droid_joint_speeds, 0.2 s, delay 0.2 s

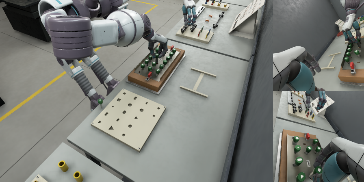R joints 142 30 -109 134 61 -48 62, 499 115 959, 1 2 -100, 54 84 3, 14, tips 21 39 153, 33 74 155, 9 71 154. L joints 147 111 -107 119 -54 53 133, 523 484 1029, 29 -29 -91, -64 65 -41, 50, tips 21 -23 154, 30 -93 154, 6 -93 154. Torso joints 373. Base. Camera 925 -699 1567, -41 57 -71, 82 58 0

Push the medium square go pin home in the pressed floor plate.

[-0.02, 0.00, -0.01, -0.02, 0.01, 0.01, -0.02, 1.00, 0.000, 0.000, 0.000, 0.000, 0.000, 0.000, 0.000, 0.000, 0.000, 0.00, 0.00, 0.01, 0.01, -0.01, 0.00, 0.01, 0.58, 0.000, 0.000, 0.000, 0.000, 0.000, 0.000, 0.000, 0.000, 0.000, 0.000, 0.000, 0.000, 0.00]
